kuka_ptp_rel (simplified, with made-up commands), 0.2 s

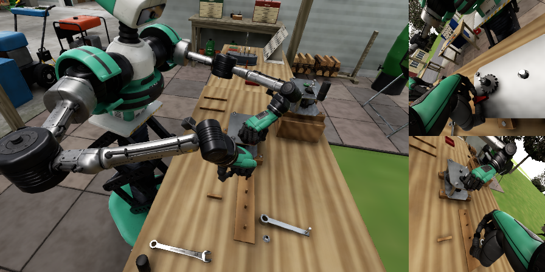R joints 87 69 -75 101 106 -64 -32, 505 -240 1003, 0 0 -100, 50 87 0, 4, tips 18 33 107, 18 58 108, 7 45 62, -11 43 56, -22 42 51. L joints 87 7 -74 46 111 -99 -109, 532 -15 960, 8 -14 -99, 85 53 0, 13, tips 17 -27 107, 17 -66 108, 6 -45 71, -10 -39 62, -21 -39 57. Torso joints 256. Base. Camera 547 -632 1447, -24 74 -62, 94 35 5

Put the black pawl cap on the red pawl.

R: GRIP(0.6)
L: GRIP(12.3)
L: SET_middle({middle_x 0.0, middle_y 0.9, middle_z 1.3})
L: SET_little({little_x -0.4, little_y 0.0, little_z 1.3})
